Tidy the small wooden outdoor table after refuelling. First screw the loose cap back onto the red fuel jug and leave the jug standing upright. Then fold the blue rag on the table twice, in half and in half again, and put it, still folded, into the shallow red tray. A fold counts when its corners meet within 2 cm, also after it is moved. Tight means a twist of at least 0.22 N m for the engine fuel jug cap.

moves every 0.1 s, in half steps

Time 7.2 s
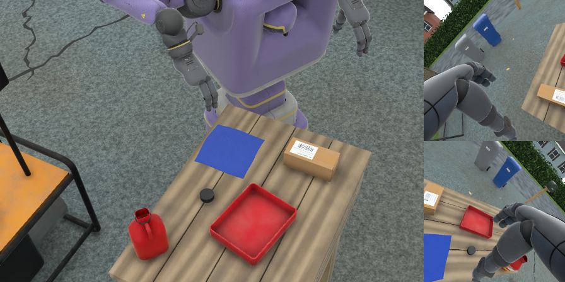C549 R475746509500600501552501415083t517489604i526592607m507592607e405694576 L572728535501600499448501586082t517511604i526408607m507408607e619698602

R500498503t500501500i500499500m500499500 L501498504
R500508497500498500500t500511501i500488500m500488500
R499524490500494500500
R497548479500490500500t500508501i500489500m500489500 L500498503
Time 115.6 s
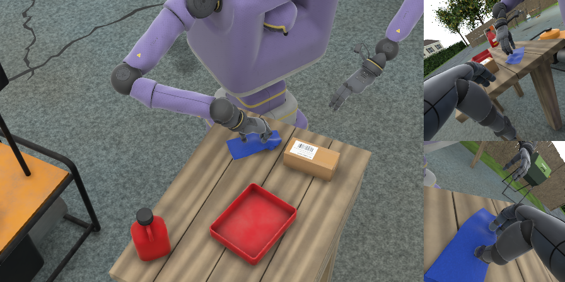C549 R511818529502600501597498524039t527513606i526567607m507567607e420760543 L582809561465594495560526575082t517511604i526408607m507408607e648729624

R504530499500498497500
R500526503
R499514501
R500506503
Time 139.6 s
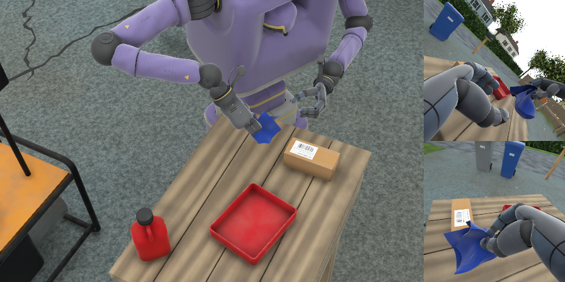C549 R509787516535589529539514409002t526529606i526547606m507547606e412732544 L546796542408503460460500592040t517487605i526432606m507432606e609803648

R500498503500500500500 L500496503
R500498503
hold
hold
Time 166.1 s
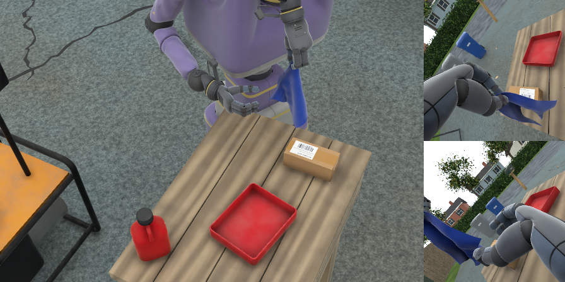C549 R511782538600500492492501400045t528509606i526570606m507570606e436775630 L540745534510599503469500595000t527468605i526454605m507454605e596696591

R504496507500504500500e496498501 L504498504500490500500
R502498506e497498500
R501498504e499500499
Re499502499
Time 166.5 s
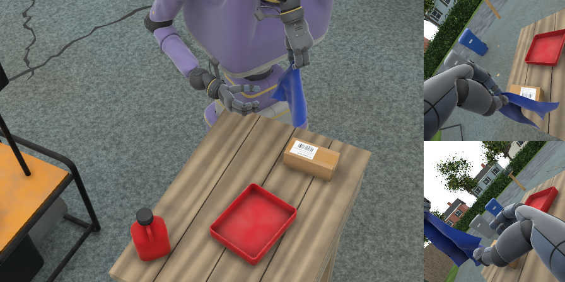C549 R512782539600500490490501400045t528509606i526570606m507570606e436775630 L540745534510599503466500594000t527468605i526454605m507454605e596696591

hold
hold
hold
hold
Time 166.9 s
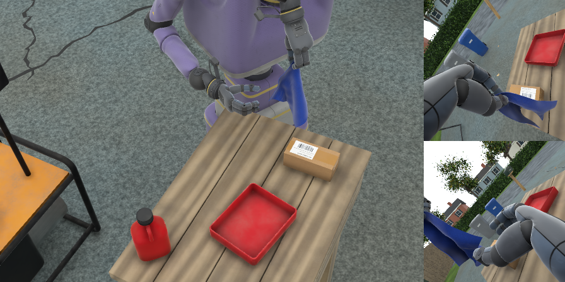C549 R512782539600500490490501400045t528509606i526570606m507570606e436775630 L540745534510599503467500594000t527468605i526454605m507454605e596696591

hold
hold
hold
hold
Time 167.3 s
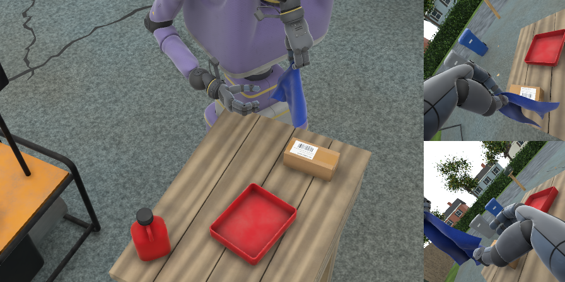C549 R512782539600500490490501400045t528509606i526570606m507570606e436775630 L540745534510599503467500594000t527468605i526454605m507454605e596696591

hold
hold
R513494502499496499500e484502476
R526492499499492499500e474504459
R531494496500488500500e475506448
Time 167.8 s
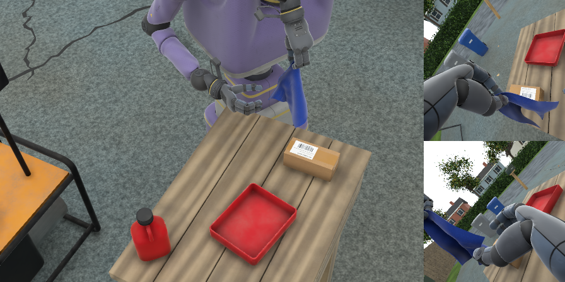C549 R514781538600499493493500400045t528509606i526570606m507570606e433776626 L540745534510599503467500594000t527468605i526454605m507454605e596696591

R533492498500488500500e478506445
R534492499499488501500e479504444
R533492498499488501500e482504444
R526492499500490500500e486502451
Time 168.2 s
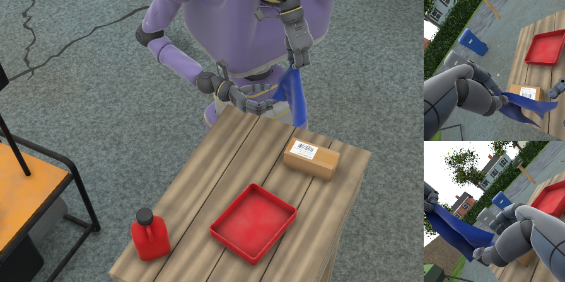C549 R522780537600500503503500400045t528509606i526570606m507570606e429777614 L540745534510599503467500594000t527468605i526454605m507454605e596696591

R518494500500494500500e489500464
R510496502500496500500e494500478
Re498500491
Re499500499
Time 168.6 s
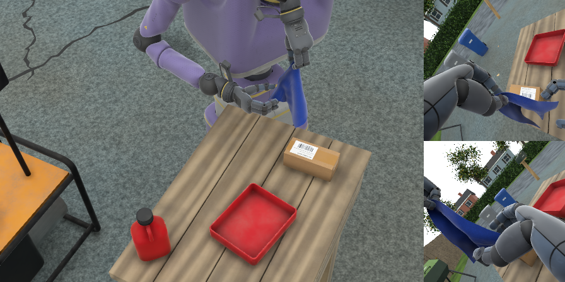C549 R524780537600499506506500400045t528509606i526570606m507570606e427777609 L540745534510599503467500594000t527468605i526454605m507454605e596696591

hold
hold
hold
R505498503
R508500503
